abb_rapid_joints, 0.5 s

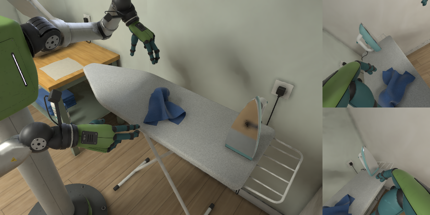R joints 64 31 -67 107 57 -37 83, 534 97 1110, -16 85 -50, 98 21 5, 96, tips 15 -12 123, 24 105 124, 6 106 125, -10 40 66, -22 39 59. L joints -23 71 56 129 80 -92 22, 371 438 1144, 0 0 -100, -100 0 0, 96, tips 15 12 123, 23 -106 124, 6 -106 125, -10 -40 66, -21 -39 60. Camera 916 -253 1590, -43 65 -63, 83 55 0
T_ROB_R: MoveAbsJ [64.4,31.3,-67.0,107.2,57.4,-37.1,82.6], vmax, fine, tool0;
T_ROB_R: g_MoveTo 96.0;
T_ROB_R: Set_thumb [15.1,-12.3,123.0];
T_ROB_R: Set_index [23.8,105.4,124.3];
T_ROB_R: Set_middle [6.2,106.3,125.3];
T_ROB_R: Set_ring [-9.8,40.1,66.1];
T_ROB_R: Set_little [-21.7,39.2,59.5];
T_ROB_L: MoveAbsJ [-22.9,70.9,56.2,128.9,79.5,-92.0,22.4], vmax, fine, tool0;
T_ROB_L: g_MoveTo 96.0;
T_ROB_L: Set_thumb [15.1,12.3,123.0];
T_ROB_L: Set_index [23.3,-105.5,124.3];
T_ROB_L: Set_middle [5.9,-106.1,125.3];
T_ROB_L: Set_ring [-10.0,-40.1,66.5];
T_ROB_L: Set_little [-21.0,-39.2,59.8];

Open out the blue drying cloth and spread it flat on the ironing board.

T_ROB_R: MoveAbsJ [64.4,31.5,-67.0,107.3,59.6,-38.5,83.5], vmax, fine, tool0;
T_ROB_R: Set_thumb [14.9,-12.0,123.1];
T_ROB_R: Set_index [23.1,105.6,124.3];
T_ROB_R: Set_middle [5.9,106.3,125.3];
T_ROB_R: Set_ring [-9.8,40.1,66.0];
T_ROB_R: Set_little [-21.5,39.2,59.4];
T_ROB_L: Set_thumb [15.0,11.9,123.1];
T_ROB_L: Set_index [23.1,-105.6,124.3];
T_ROB_L: Set_middle [6.0,-106.2,125.3];
T_ROB_L: Set_ring [-10.1,-40.3,66.6];
T_ROB_L: Set_little [-21.6,-39.2,59.4];
